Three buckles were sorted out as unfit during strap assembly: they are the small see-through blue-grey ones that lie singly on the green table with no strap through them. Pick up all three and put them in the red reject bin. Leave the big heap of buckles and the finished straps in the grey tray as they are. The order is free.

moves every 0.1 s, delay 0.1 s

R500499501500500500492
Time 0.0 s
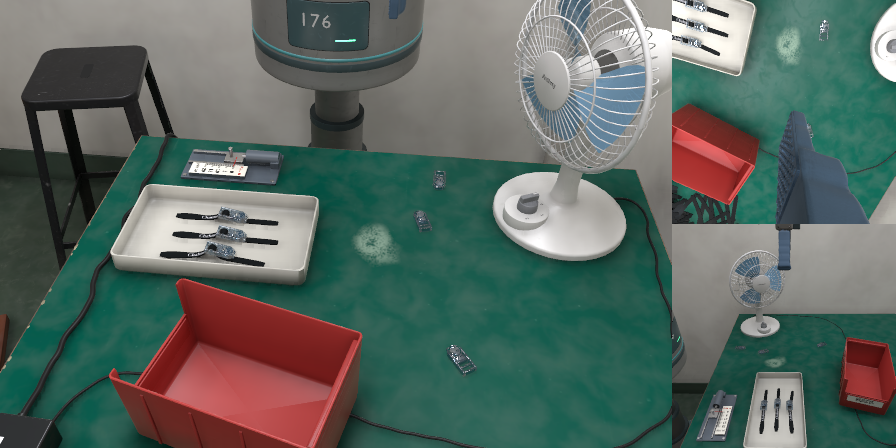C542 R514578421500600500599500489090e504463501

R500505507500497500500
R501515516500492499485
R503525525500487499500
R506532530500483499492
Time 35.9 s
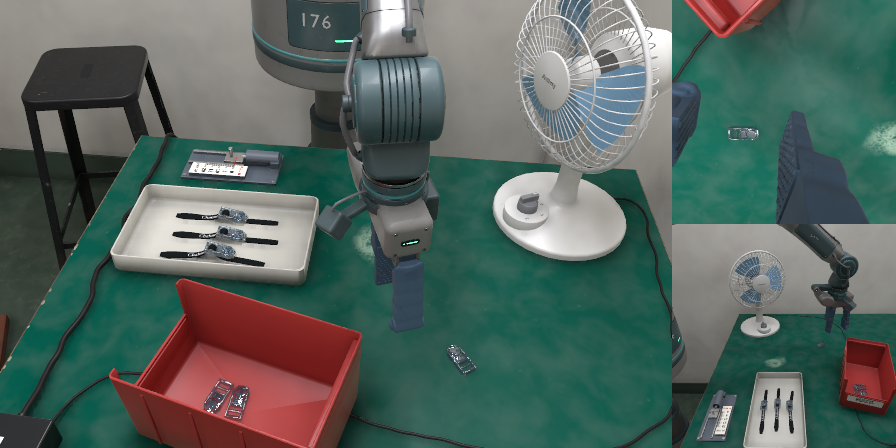C542 R517644379503600508476493597058e508527453

R535535509501488503500
R533534508501489503500
R525528506500490502500
R517519505500492502500
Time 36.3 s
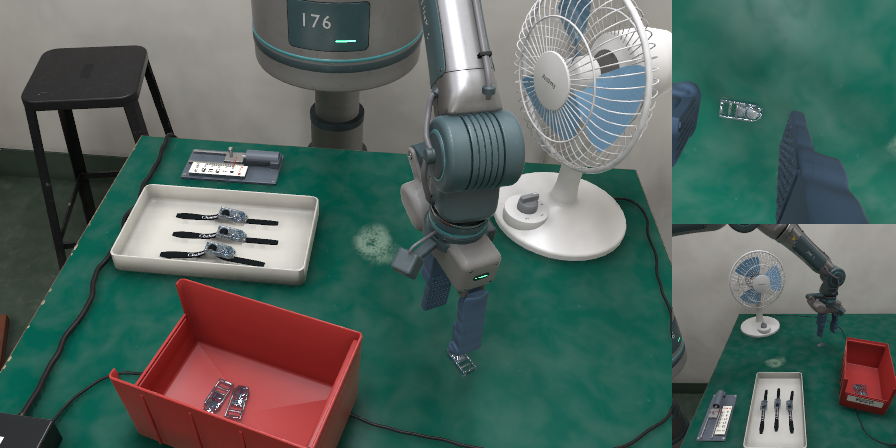C542 R533659382497599510460490591058e519540452

R507509503
R502502502
hold
hold
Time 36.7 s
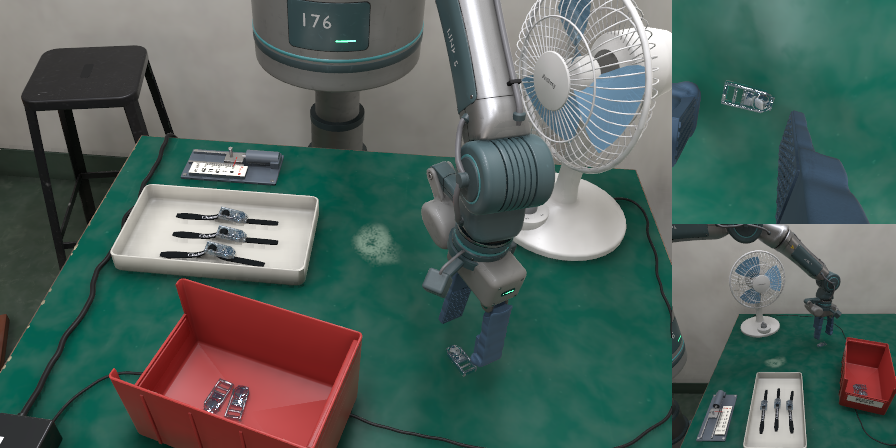C542 R537665383494599510454488588058e522546453

hold
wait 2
R498499500
hold
hold
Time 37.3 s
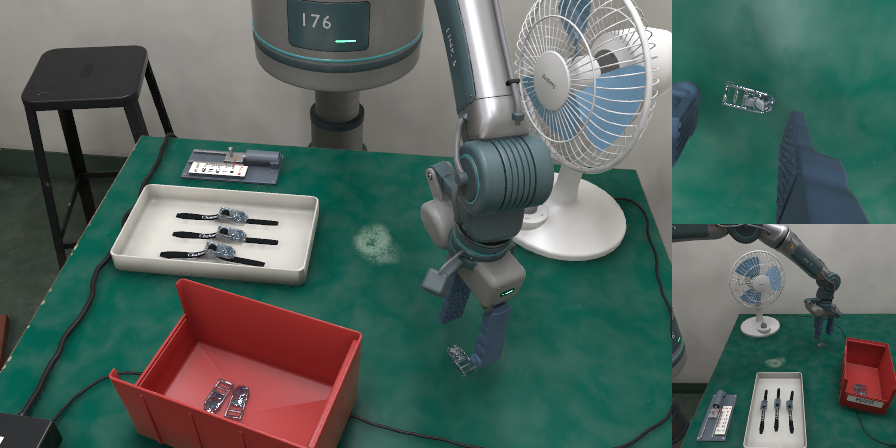C542 R537665382494599510454489588058e522546453

R499498502
hold
R499503502
R499512502
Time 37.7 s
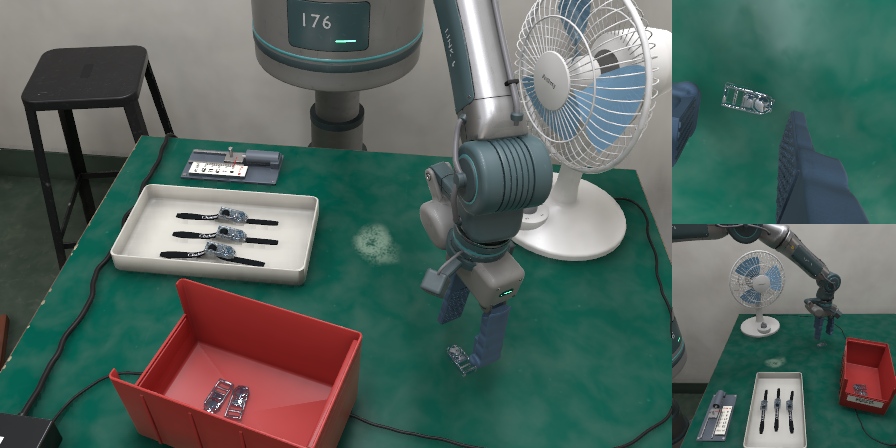C542 R537665383494599510454489588058e522546453

R500520501
R501522500
R501520501
R499514501
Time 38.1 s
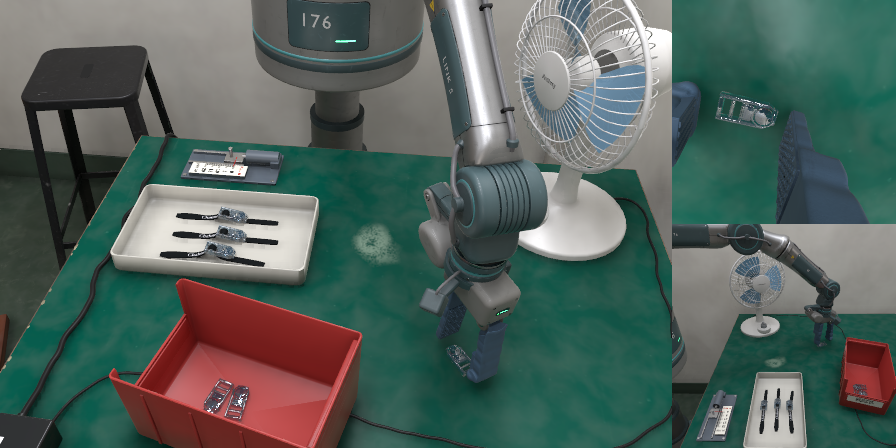C542 R537673382494599510454488588058e522554453

R499508501
R499503501
R499500502
hold
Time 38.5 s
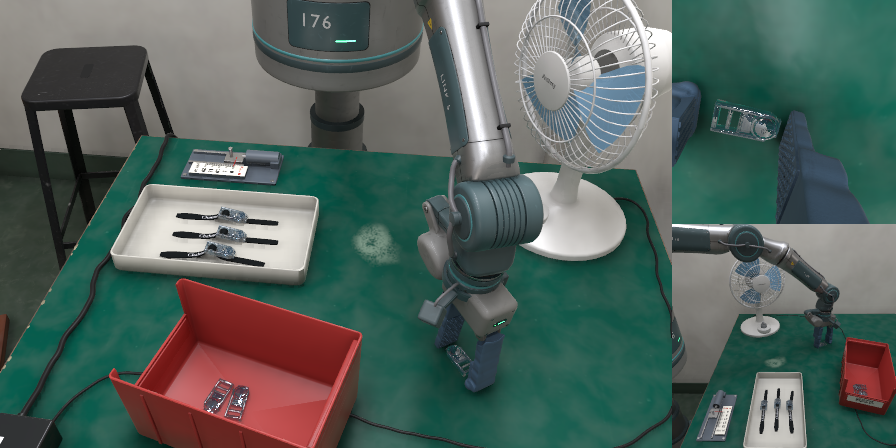C542 R537677382494599510454489588058e522559453

hold
hold
R499498501500500500478
hold
hold
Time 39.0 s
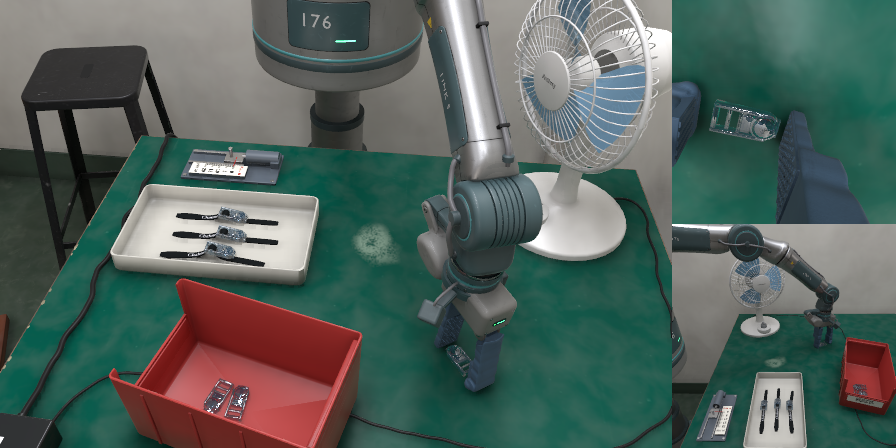C542 R537677382494599510454489588056e522559453

R499499502
hold
hold
R500492502
R500483502500501500500
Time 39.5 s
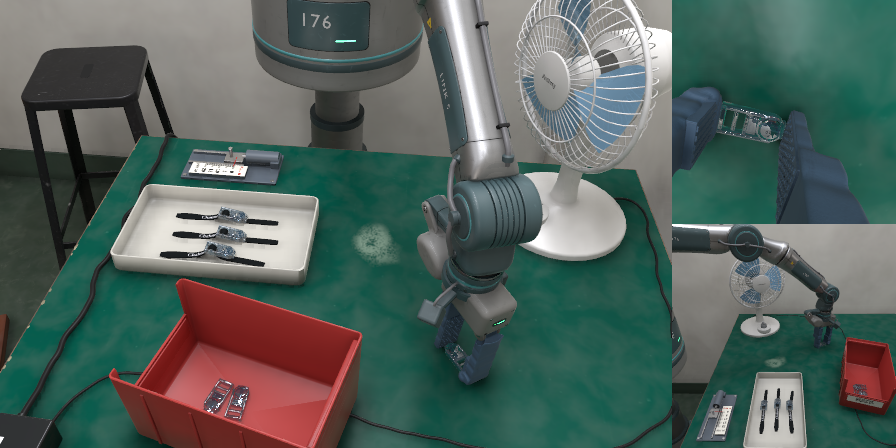C542 R537677382495599510454489588045e522559453

R496473501500507499500
R492468500500514499500
R488469498500517500500
R488475498500515500500
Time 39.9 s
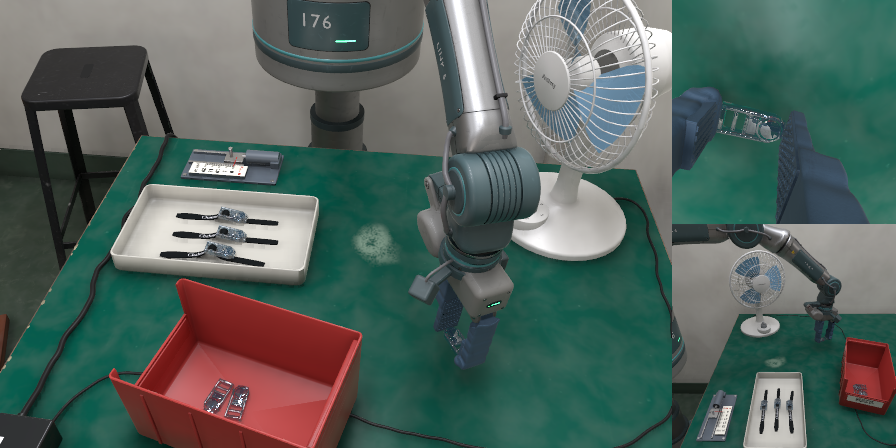C542 R535667382497599510466490593045e521549452

R491486499500509500500
R496494501
hold
R500498501
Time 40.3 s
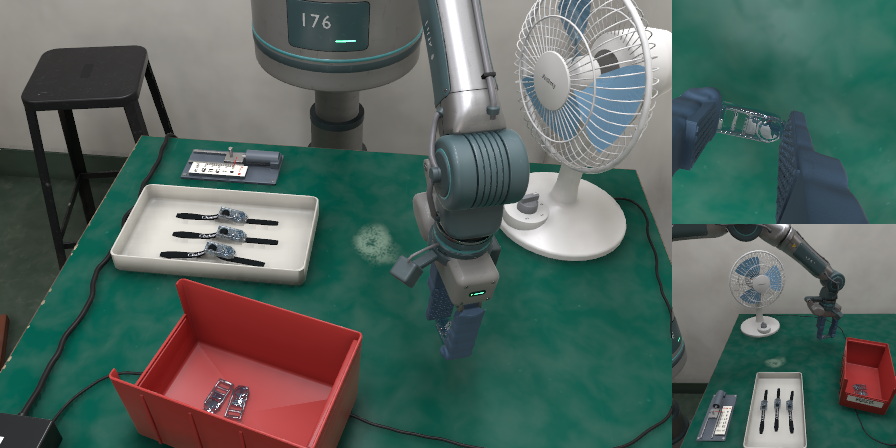C542 R533662381498599510477489597045e518544452

R498496501500500500500
R492486499500502499500
R484474496499505498500
R474464491499508496500
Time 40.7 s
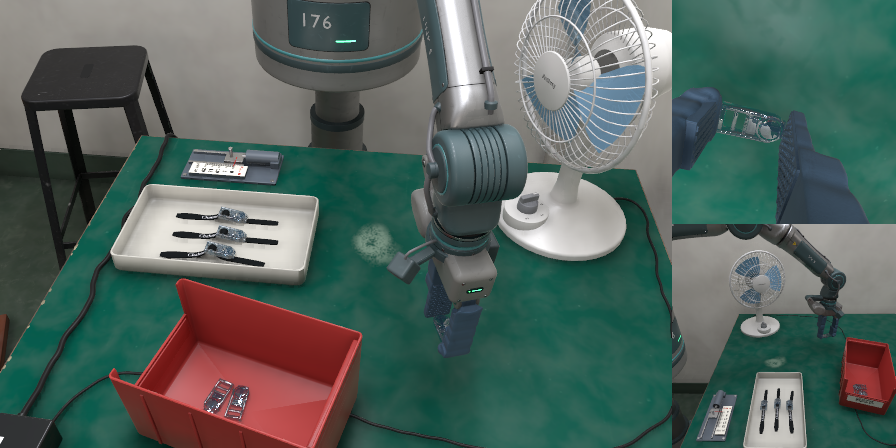C542 R531659380498599510478490597045e518542452

R467461490499509496500
R461463489499510496500
R458467489498510496500
R456471488498510496500
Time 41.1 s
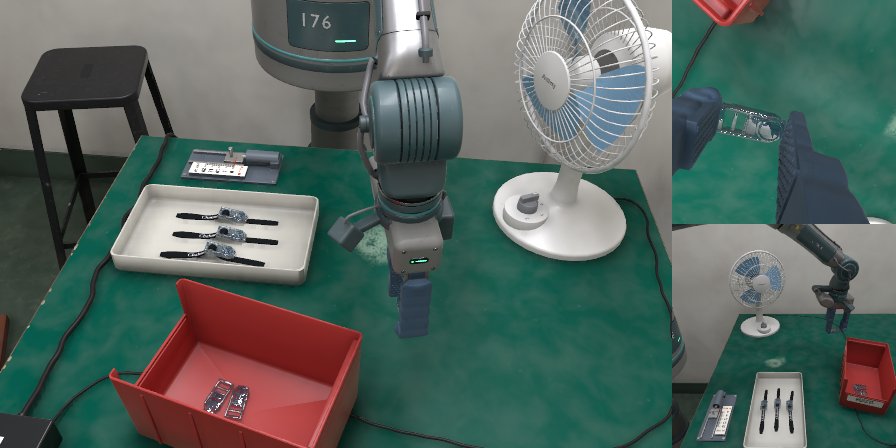C542 R517644375505600508491493599045e508531452

R455474487498509496500
R453477486498509497500
R451482486498510497500
R450490486497510497500
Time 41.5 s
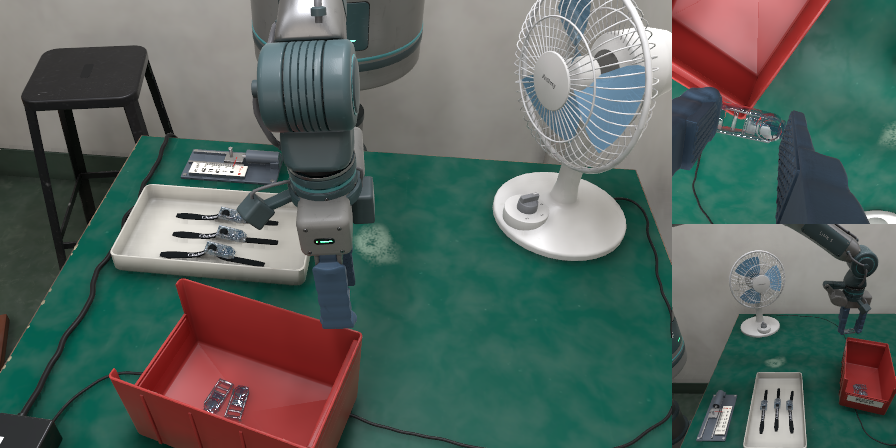C542 R498634369511599504504495600045e496528452

R452501486497510496500
R459517488497509497500
R469533491497509497500
R482544495496510497500
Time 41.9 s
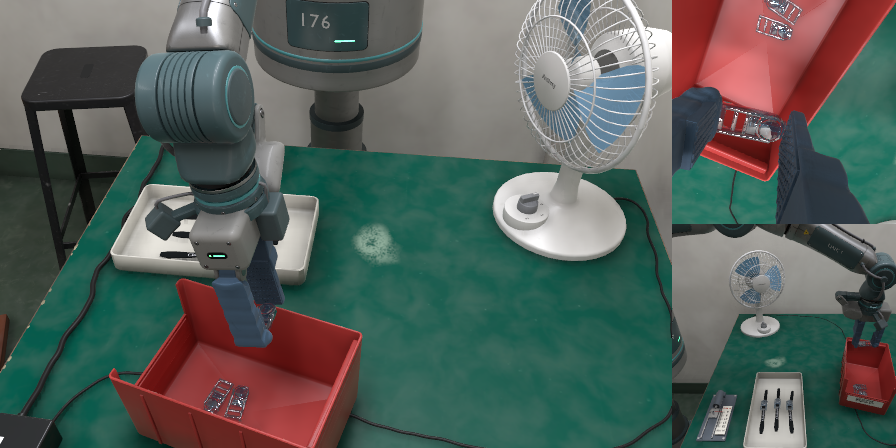C542 R480638363517599499518498598045e484536452

R491550498496510497500
R497551500496510498500
R500548501496509498500
R501538502497507498500
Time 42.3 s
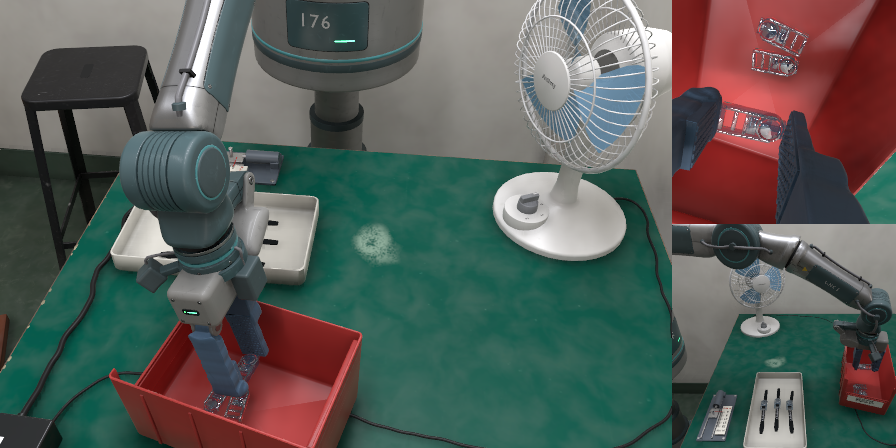C542 R476658362520598492531501595045e479552452

R501528503498504499500
R501517502498502500500
R501509502
hold
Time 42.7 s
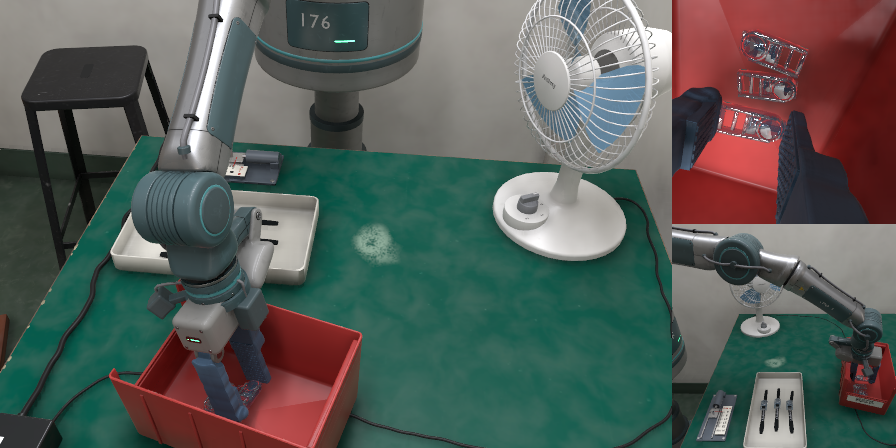C542 R476669362521597488537503593045e478562452

R501500503500500500515
R501498502500500500513
hold
R501498502
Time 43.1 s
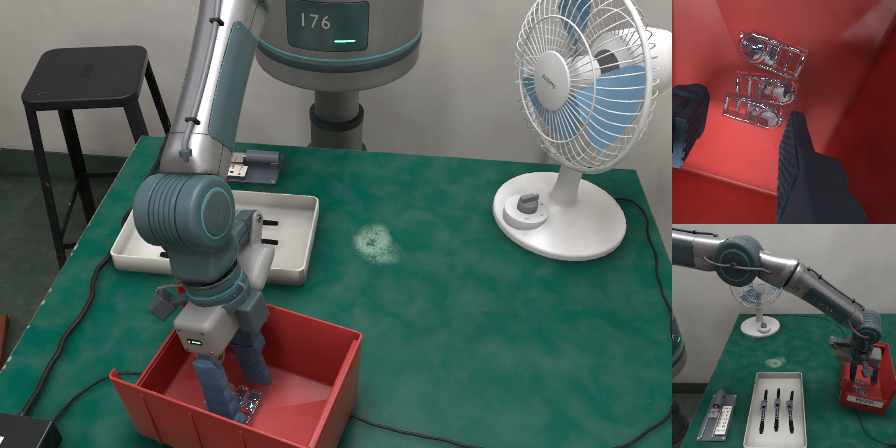C542 R476670362521597488537503593059e479563452

hold
hold
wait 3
R502498503
hold
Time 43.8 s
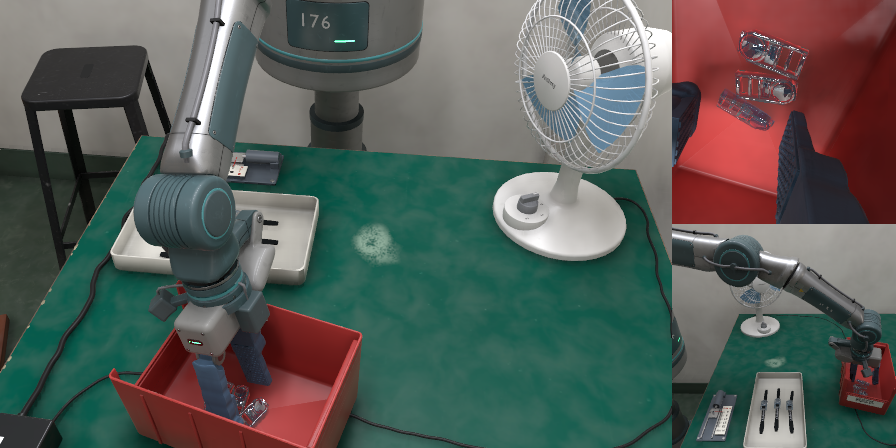C542 R476670362521597488537503593058e479563452

hold
hold
R499482504
R497465505
R495447506
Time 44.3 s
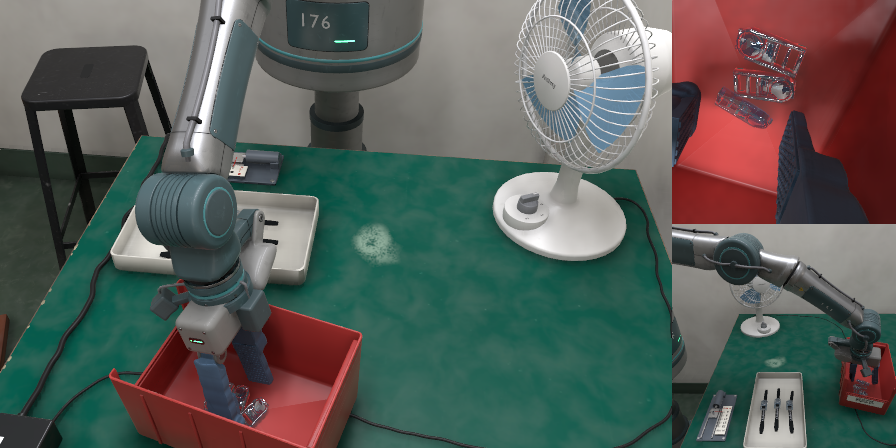C542 R476669362521597489537503593058e479559452

R494444510
R493440513
R492442519
R491448526
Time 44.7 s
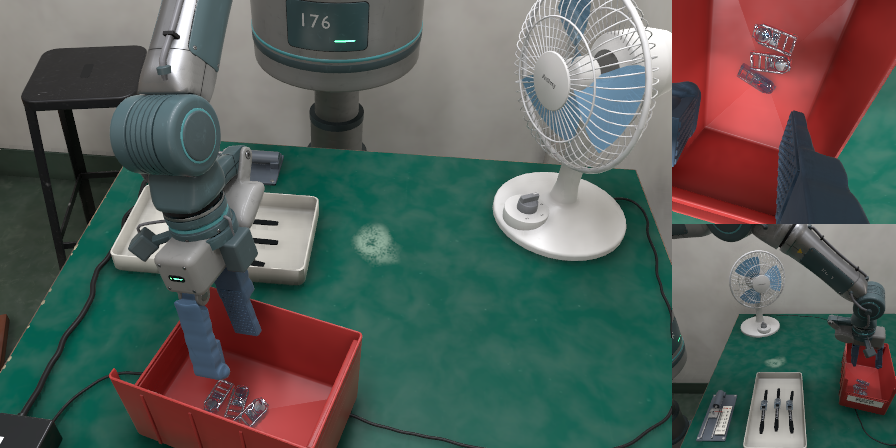C542 R473647365521597488537504593058e477534453

R491456531
R493470530
R496483524
R498494514
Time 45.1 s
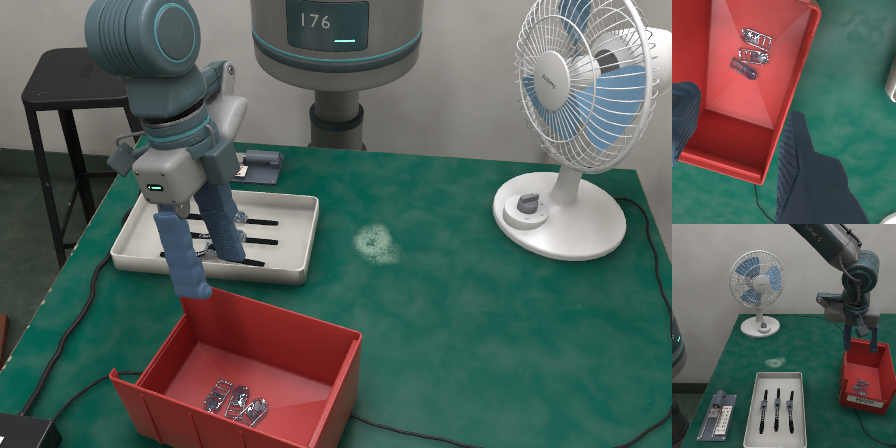C542 R470629376521597487537504593058e475511460

hold
R501499502
hold
R501498502
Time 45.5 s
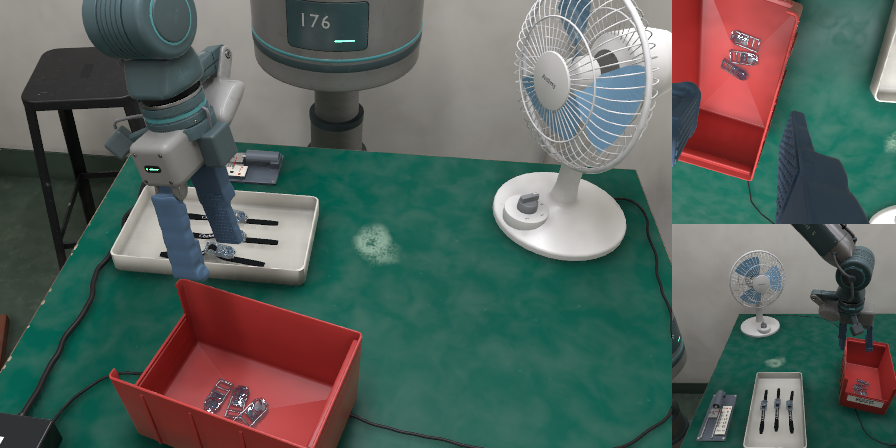C542 R469628379521597488537503593058e475509462

hold
hold
hold
hold
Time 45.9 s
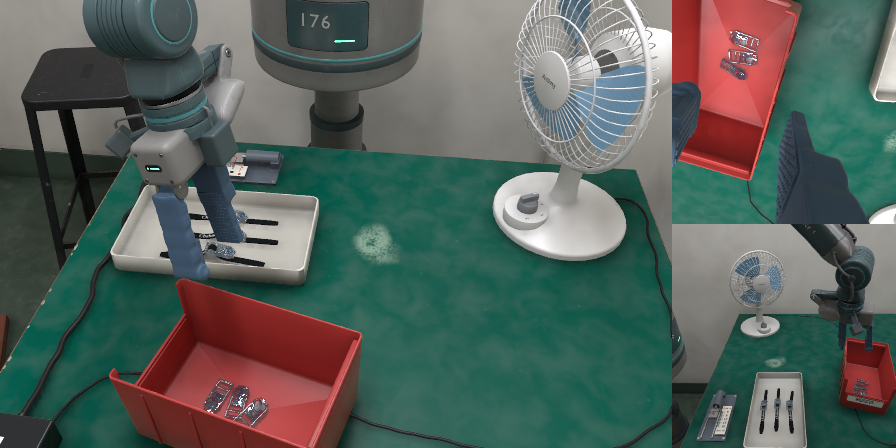C542 R469628380521597488537503593058e475508462

hold
hold
hold
hold
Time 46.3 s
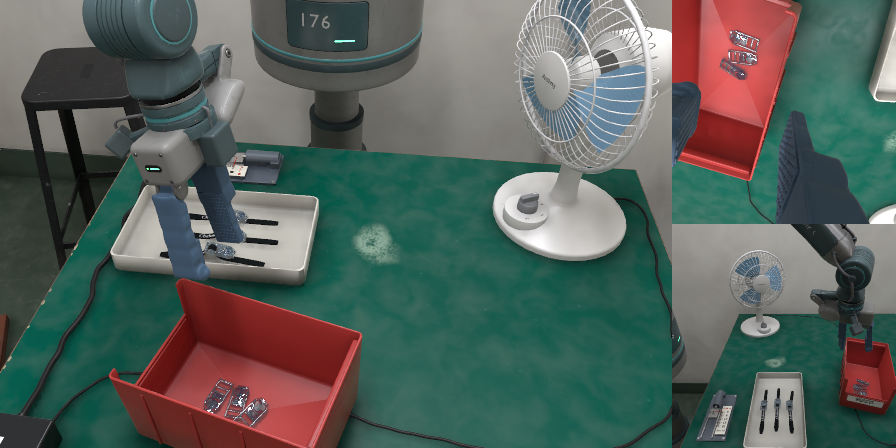C542 R469628380521597488537503593058e475508462

done
